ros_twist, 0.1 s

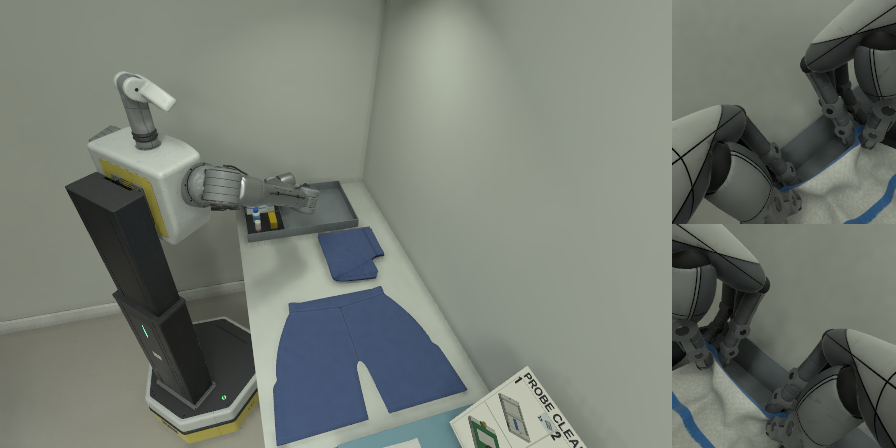R 668 72 47, 3 26 -97, 50 83 24, 0, tips 16 36 134, 24 50 134, 6 50 135, -11 51 132. L 603 139 49, 26 3 -96, -84 -49 -24, 0, tips 16 -37 134, 24 -53 135, 6 -51 135, -11 -51 131. Base. Camera -520 -905 1159, 69 33 -65, 48 -87 6

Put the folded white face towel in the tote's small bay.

right_twist: {linear: {x: 0.024, y: 0.023, z: -0.028}, angular: {x: 0.00, y: 0.00, z: 0.00}}
right_gripper: {position: 0.000}
right_thumb: {thumb_x: 0.000, thumb_y: 0.000, thumb_z: 0.000}
right_index: {index_x: 0.000, index_y: 0.000, index_z: 0.000}
right_middle: {middle_x: 0.000, middle_y: 0.000, middle_z: 0.000}
right_ring: {ring_x: 0.000, ring_y: 0.000, ring_z: 0.000}
left_twist: {linear: {x: 0.026, y: 0.019, z: -0.033}, angular: {x: 0.00, y: 0.00, z: 0.00}}
left_gripper: {position: 0.000}
left_thumb: {thumb_x: 0.000, thumb_y: 0.000, thumb_z: 0.000}
left_index: {index_x: 0.000, index_y: 0.000, index_z: 0.000}
left_middle: {middle_x: 0.000, middle_y: 0.000, middle_z: 0.000}
left_ring: {ring_x: 0.000, ring_y: 0.000, ring_z: 0.000}
cmd_vel: {linear: {x: 0.000, y: 0.000}, angular: {z: 0.00}}
